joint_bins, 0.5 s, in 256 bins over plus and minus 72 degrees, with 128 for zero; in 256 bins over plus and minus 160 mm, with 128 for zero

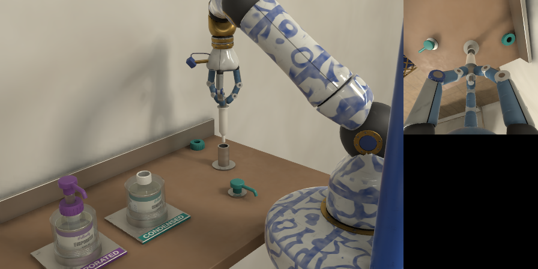R joints -20 47 -61 80 41 77 16, 566 -142 208, 0 0 -100, 53 -85 0, 13, tips 0 -14 145, 13 7 145, -12 8 145. Torso joints 579. Base. Camera -289 762 615, 67 -64 -38, -70 -72 -3

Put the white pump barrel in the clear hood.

106 109 130 131 110 134 106 30 128 128 128 128 128 128 128 128 128 128 128 128 128
